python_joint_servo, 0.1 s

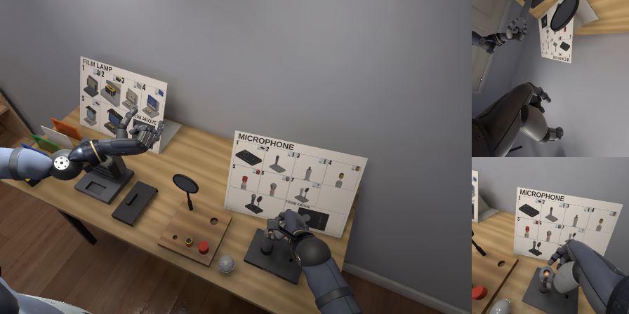R joints 28 56 -47 109 51 -43 54, 516 -194 984, -3 49 -87, 100 1 -3, 14, tips 15 27 125, 15 68 126, 6 44 74, -10 40 66, -22 39 59. L joints 63 72 -87 127 -51 -27 4, 558 200 1221, 95 0 31, -12 92 36, 39, tips 16 -10 124, 15 -84 125, 6 -43 74, -10 -40 66, -22 -40 59. Torso joints 843. Camera 136 -241 1776, 57 25 -78, 41 -91 1
right.servo_j([0.481, 0.985, -0.820, 1.903, 0.883, -0.750, 0.939])
right.gripper.move(0.014)
right.move_thumb(0.015, 0.027, 0.125)
right.move_index(0.015, 0.068, 0.126)
right.move_middle(0.006, 0.044, 0.074)
right.move_ring(-0.010, 0.040, 0.066)
right.move_little(-0.022, 0.039, 0.059)
left.servo_j([1.096, 1.257, -1.518, 2.219, -0.888, -0.479, 0.071])
left.gripper.move(0.039)
left.move_thumb(0.016, -0.010, 0.124)
left.move_index(0.015, -0.084, 0.125)
left.move_middle(0.006, -0.043, 0.074)
left.move_ring(-0.010, -0.040, 0.066)
left.move_little(-0.022, -0.040, 0.059)
torso.move(0.843)

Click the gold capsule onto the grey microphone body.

right.servo_j([0.486, 0.987, -0.818, 1.915, 0.885, -0.761, 0.943])
right.gripper.move(0.017)
right.move_thumb(0.015, 0.023, 0.125)
right.move_index(0.015, 0.071, 0.126)
right.move_little(-0.021, 0.039, 0.059)
left.move_little(-0.022, -0.040, 0.060)
